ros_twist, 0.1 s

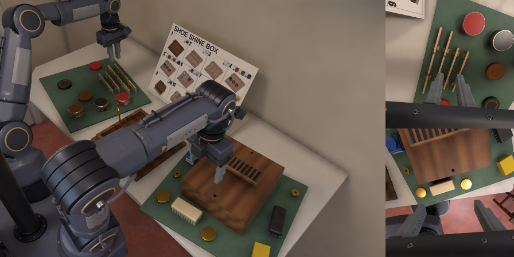R 336 -326 1152, 0 1 -100, -10 -100 -1, 80. L 571 338 1058, 0 0 -100, -100 2 0, 20. Base. Camera -108 -627 1825, 55 44 -71, 66 -75 5

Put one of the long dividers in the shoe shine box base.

right_twist: {linear: {x: -0.008, y: -0.023, z: -0.084}, angular: {x: 0.00, y: 0.00, z: 0.00}}
right_gripper: {position: 0.080}
left_twist: {linear: {x: 0.053, y: 0.068, z: -0.168}, angular: {x: 0.00, y: -0.01, z: -0.58}}
left_gripper: {position: 0.020}
cmd_vel: {linear: {x: 0.000, y: 0.000}, angular: {z: 0.00}}
